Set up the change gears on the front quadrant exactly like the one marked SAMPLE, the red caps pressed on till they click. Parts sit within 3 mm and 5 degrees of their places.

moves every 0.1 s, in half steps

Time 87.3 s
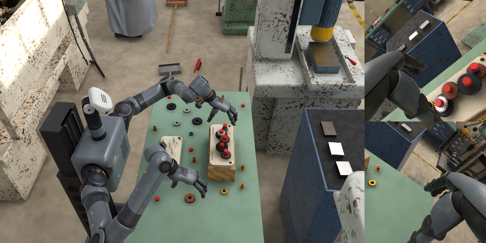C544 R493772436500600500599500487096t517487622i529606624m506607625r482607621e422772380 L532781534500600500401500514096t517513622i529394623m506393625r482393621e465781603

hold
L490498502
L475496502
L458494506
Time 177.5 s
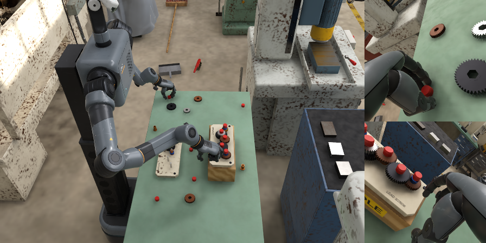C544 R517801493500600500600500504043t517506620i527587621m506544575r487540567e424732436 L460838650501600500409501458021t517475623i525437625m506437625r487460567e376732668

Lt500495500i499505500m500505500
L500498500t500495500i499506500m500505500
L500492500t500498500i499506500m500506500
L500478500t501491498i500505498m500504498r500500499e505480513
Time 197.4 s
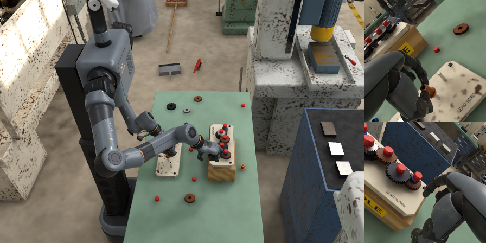C544 R517801493500600500600500504043t517506620i527587621m506544575r487540567e424732436 L466826522503600493406505533002t517468607i525443609m506455564r487458557e394774609

hold
L500500500
hold
L500502500
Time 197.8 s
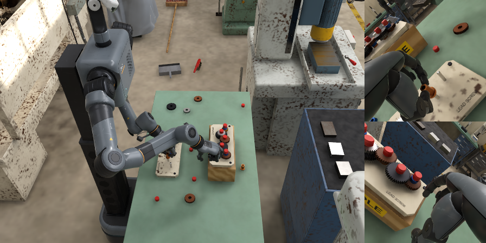C544 R517801493500600500600500504043t517506620i527587621m506544575r487540567e424732436 L466826521503600493406505533002t517468607i525443609m506455564r487458557e394774609

L500516500
L500532500
L500536500
L500532500
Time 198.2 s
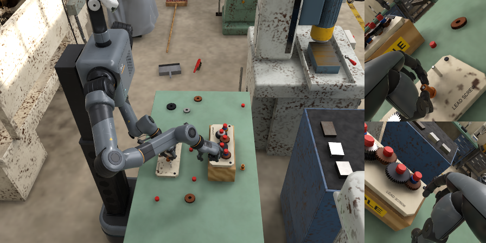C544 R517801493500600500600500504043t517506620i527587621m506544575r487540567e424732436 L466833521503600494406505533002t517468608i525443609m506455564r487458557e395774609

L500518500
L500506500
hold
hold
Lt501495498i499505497
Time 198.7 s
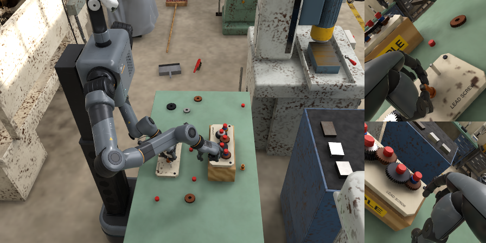C544 R517801493500600500600500504043t517506620i527587621m506544575r487540567e424732436 L466834521503600493406505533002t517468607i525443609m506455564r487458557e395774609

L500500500t500499500i500501500
Lt500501500i500499500
L500498500t500502500i500498500
L500496500t500502500i500497500
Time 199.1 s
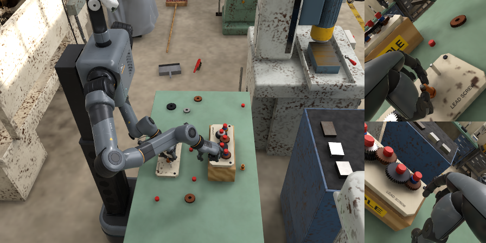C544 R517801493500600500600500504043t517506620i527587621m506544575r487540567e424732436 L466834521503600493406505533005t517470608i525441609m506455564r487458557e395774609

L500490500t500503500i500497500
L500476500t500508501i501491500m500501504r500501504
L502460505t501510499i501486500m500500506r500502506
L507446529t500514502i501484500m500500506r500502506e494500525
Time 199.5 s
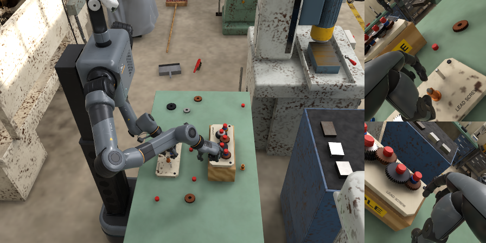C544 R517801493500600500600500504043t517506620i527587621m506544575r487540567e424732436 L466827522503600493406505533019t517478607i526430609m506456568r487460561e394774609

L512442559502500501500t500509500m500500506r500501506e500500552
L518460586m500501505r500500504e497496568
L524482603502500501500m500501504
L525498610504500502500
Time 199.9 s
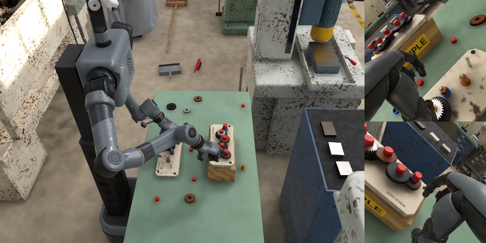C544 R517801493500600500600500504043t517506620i527587621m506544575r487540567e424732436 L470820542503600494406504534030t517485608i527422609m506457574r487460566e393773622

L526500609r500500501
L526500609
L527500609502500501500
L527500611504500502500e504468578
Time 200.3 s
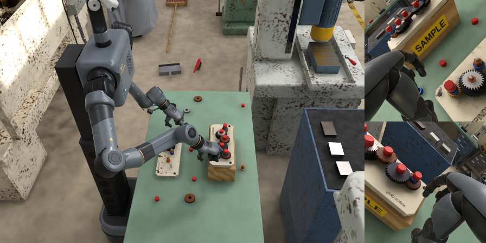C544 R517801493500600500600500504043t517506620i527587621m506544575r487540567e424732436 L476820565502600496406503534030t517485608i527422609m506457574r487460567e391767639

L527498609e506462578
L527498609504500502500e504458573
L527498609e503452571
L526498609e505446570
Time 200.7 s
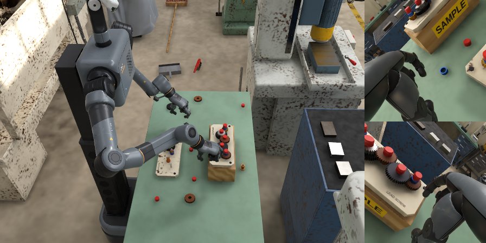C544 R517801493500600500600500504043t517506620i527587621m506544575r487540567e424732436 L481820589501600497406502534030t517485608i527422609m506457574r487460567e392758655

L525500610503498499500e507442566
L525502610504498500500e509440560
L526506607e511442550
L523518590502500501500e511458535
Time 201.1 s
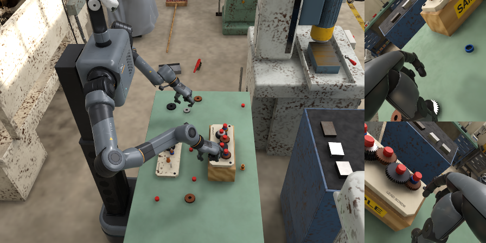C544 R517801493500600500600500504043t517506620i527587621m506544575r487540567e424732436 L487821612501600499406501534030t517485608i527422609m506457574r487460567e394745669

L518530571502500501500
L510534543
L504528517
L500516504
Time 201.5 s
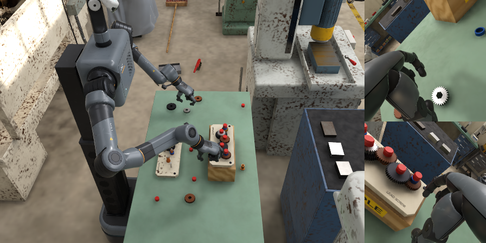C544 R517801493500600500600500504043t517506620i527587621m506544575r487540567e424732436 L489827620500600500406501534030t517485608i527422609m506457574r487460567e395743671

L500506500
hold
hold
L500518500502506501500
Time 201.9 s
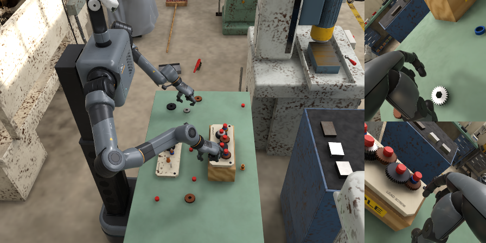C544 R517801493500600500600500504043t517506620i527587621m506544575r487540567e424732436 L489828620501600500406501534030t517485608i527422609m506457574r487460567e395744670

L500538500502512501500
L502554501500514500500
L503560499498512499500
L501550498500508500500
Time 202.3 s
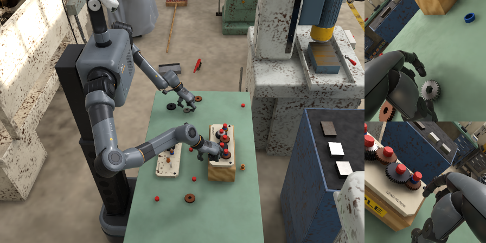C544 R517801493500600500600500504043t517506620i527587621m506544575r487540567e424732436 L489839620500600500410500543030t517485608i527422609m506457574r487460567e400747669

L498534499
L498516499
hold
L499504502
hold
Lt501497500i500503500
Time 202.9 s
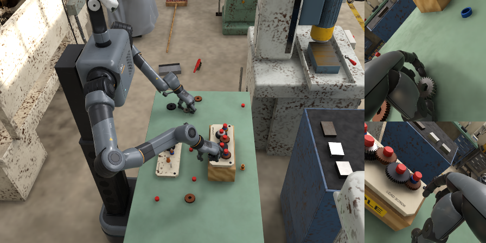C544 R517801493500600500600500504043t517506620i527587621m506544575r487540567e424732436 L489842620501600500410500543029t517485608i527422609m506457574r487460567e401749668

Lt500495500i499505500
L499506502
L499504502t500496500i500505500
Lt500499500i499505500
Li500502500
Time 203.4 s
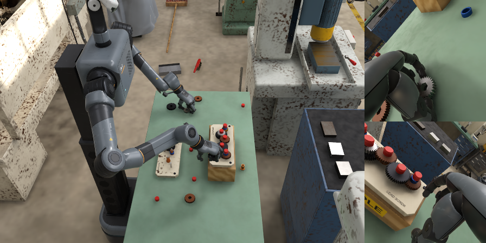C544 R517801493500600500600500504043t517506620i527587621m506544575r487540567e424732436 L489842620501600500410500543023t517482607i526428609m506457574r487460567e401749668

Lt501494499i500506498m500500498r500500498
Lt501488498i499510497m500500497r500500497
Lt501488497i499511496
L499498502t501486497i499512496m500500497r500500497
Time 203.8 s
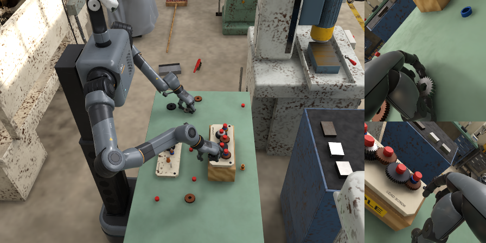C544 R517801493500600500600500504043t517506620i527587621m506544575r487540567e424732436 L489842620500600500410500543021t517480607i526429608m506457572r487460564e401749668

L499492502m500500497r500500497
L500478500m500500497r500500497
L501464498m500500497r500500497
L498440490500498500500
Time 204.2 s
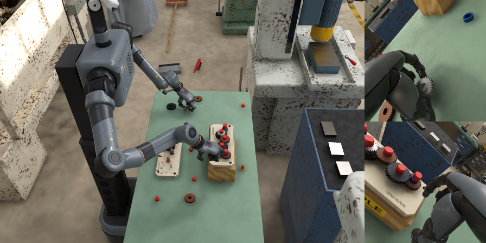C544 R517801493500600500600500504043t517506620i527587621m506544575r487540567e424732436 L489837620500600501410500543020t516479607i526428609m506456568r487460560e400747670

L495424476500496500500t503488497i499513495m500500497r500499497
L490428448500496500500
L483446421500496500500m500500497r500499498
L479466406500496500500
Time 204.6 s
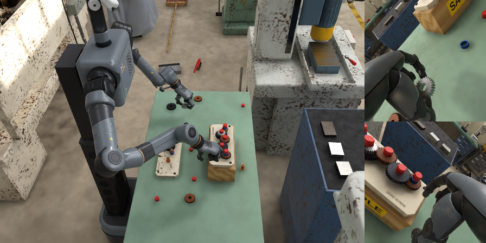C544 R517801493500600500600500504043t517506620i527587621m506544575r487540567e424732436 L486823607501600500408500540020t516479607i526428609m506456565r487459558e397746669

L478482399500496500500m500499498r500499499e492554451
L478490397500496500500
L478492399500496500500
L478492397500496500500
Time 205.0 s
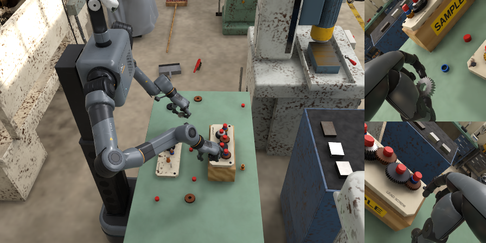C544 R517801493500600500600500504043t517506620i527587621m506544575r487540567e424732436 L481821585500600501407500537021t516479607i526428609m506455563r487458557e395758657

L479490396500496500500
L477490395498496499500
L476494397498496499500
L478494397500496500500e510534426
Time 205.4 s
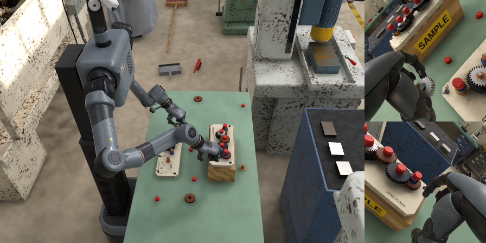C544 R517801493500600500600500504043t517506620i527587621m506544575r487540567e424732436 L477819562501600500406501534021t516479607i526428609m506455563r487458557e394768640

L476492398499496502500e512530425
L478492397e511526422
L477492395498496499500e516522422
L476494397e536518435
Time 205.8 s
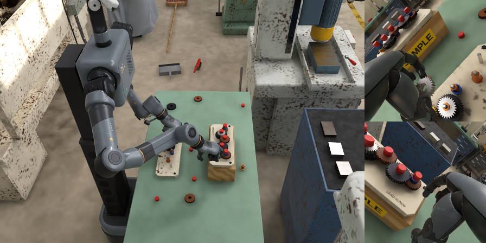C544 R517801493500600500600500504043t517506620i527587621m506544575r487540567e424732436 L472818540501600500405501531021t516479607i526428609m506455563r487458557e398774624

L476500403500496500500e538514440
L482512420
L485522437497498501500
L491528464497498501500
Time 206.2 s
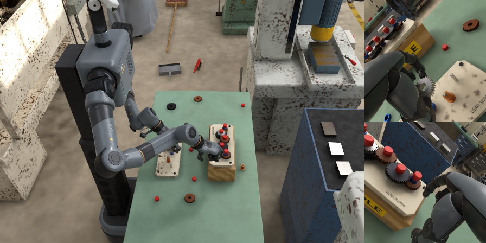C544 R517801493500600500600500504043t517506620i527587621m506544575r487540567e424732436 L468821524500600500404500529021t516479607i526428609m506455563r487458557e403776612

L495526485
L499514497
hold
hold
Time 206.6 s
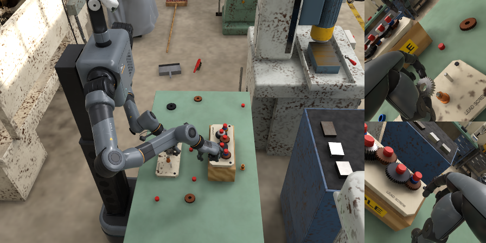C544 R517801493500600500600500504043t517506620i527587621m506544575r487540567e424732436 L468824523500600500404500529021t516479607i526428609m506455563r487458557e404776610

hold
L489510495503498499500
L480520491503498497500
L482528492
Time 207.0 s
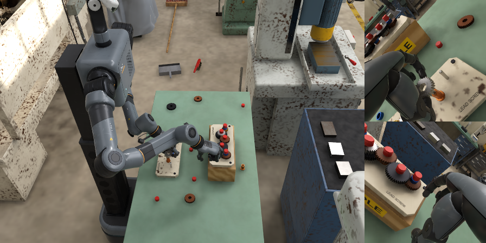C544 R517801493500600500600500504043t517506620i527587621m506544575r487540567e424732436 L466827522502600501404501528021t516479607i526429609m506455563r487458557e403776609

L489530495501500498500
L496528498
L499522502
L499512502
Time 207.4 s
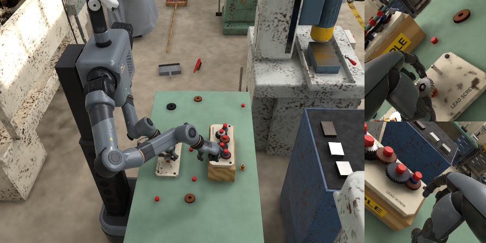C544 R517801493500600500600500504043t517506620i527587621m506544575r487540567e424732436 L465832522502600502404501528021t516479607i526429609m506455563r487458557e403776609

hold
hold
hold
L502510501
L502520501
